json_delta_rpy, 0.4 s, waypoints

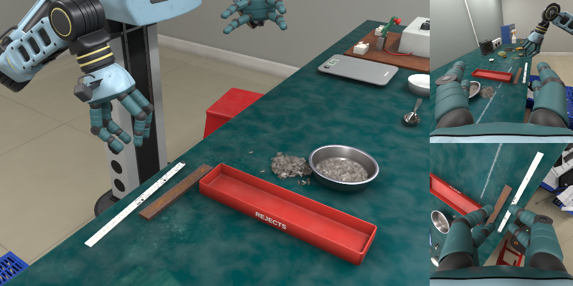R 378 -451 143, 39 2 -92, -83 -44 -36, 22, tips 19 -19 131, 19 19 131, -19 19 131, -19 -19 131. L 389 -45 261, 39 -92 -7, -92 -38 -14, 112, tips 19 66 131, 19 -66 131, -19 -66 131, -19 66 131. Camera 866 -878 534, -49 69 -54, 82 58 0

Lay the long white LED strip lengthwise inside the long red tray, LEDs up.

{"right": {"position": {"x": 7.1, "y": 10.5, "z": -35.9}, "rotation": {"roll": -20.0, "pitch": 12.0, "yaw": -18.3}, "index": {"index_x": 0.0, "index_y": 0.0, "index_z": 0.2}, "middle": {"middle_x": 0.0, "middle_y": -0.1, "middle_z": 0.2}, "ring": {"ring_x": 0.0, "ring_y": 0.1, "ring_z": 0.0}}, "left": {"position": {"x": -0.3, "y": 0.1, "z": 0.1}, "rotation": {"roll": -0.1, "pitch": -0.1, "yaw": 0.0}}}
